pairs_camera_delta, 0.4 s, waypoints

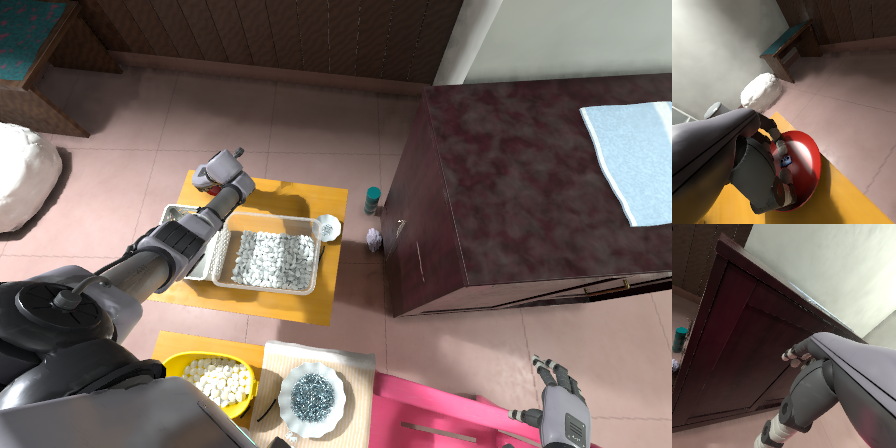R 379 326 608, 9 14 99, 53 -85 8, 96, tips 15 -12 123, 26 105 124, 5 106 125, -16 106 122, -40 102 103. L -391 -129 1019, -1 36 93, 94 33 -12, 9, tips 15 -30 109, 22 -63 110, 5 -44 73, -11 -40 65, -27 -38 59. Base. Head 38 69. Camera 905, 0 -36 -93

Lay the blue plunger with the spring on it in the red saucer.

L: position x=-1 y=-6 z=-14 grip=-1 thumb thumb_x=+0 thumb_y=+0 thumb_z=+0 index index_x=+0 index_y=+0 index_z=+0 middle middle_x=+0 middle_y=+0 middle_z=+1 ring ring_x=+0 ring_y=+0 ring_z=+2 little little_x=+0 little_y=+0 little_z=+0
